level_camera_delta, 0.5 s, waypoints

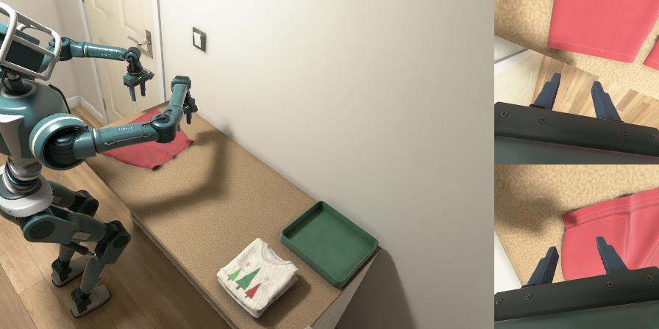R -198 999 1324, -1 100 0, -59 0 -81, 61. L -440 1001 1532, 1 100 -2, -59 -1 -81, 49. Base. Camera 1097, 6 67 74, 100 -9 0

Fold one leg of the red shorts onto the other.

R520532500491506506479 L566533513492507506490 B500500500
